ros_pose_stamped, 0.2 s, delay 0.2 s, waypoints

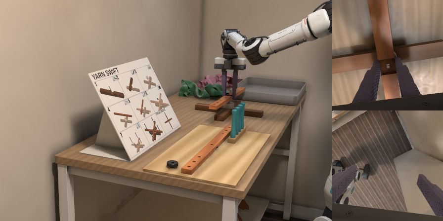R 386 -422 386, 0 0 -100, 0 -100 0, 128. L 577 241 77, -5 1 -100, -80 -59 4, 32. Base. Camera -950 1469 512, 83 -49 -25, -51 -86 2
right_pose: {position: {x: 0.3857, y: -0.4215, z: 0.3856}, orientation: {x: -1.000, y: 0.000, z: 0.000, w: 0.000}}
right_gripper: {position: 0.1280}
left_pose: {position: {x: 0.5775, y: 0.2405, z: 0.0771}, orientation: {x: 0.893, y: -0.450, z: -0.025, w: 0.008}}
left_gripper: {position: 0.0317}
base: {forward: 0.0000, left: 0.0000, turn_left: 0.000}

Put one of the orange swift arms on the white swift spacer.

right_pose: {position: {x: 0.3858, y: -0.4215, z: 0.3856}, orientation: {x: -1.000, y: 0.000, z: 0.000, w: 0.000}}
left_pose: {position: {x: 0.5749, y: 0.2411, z: 0.0739}, orientation: {x: 0.893, y: -0.450, z: -0.020, w: 0.005}}
left_gripper: {position: 0.0207}
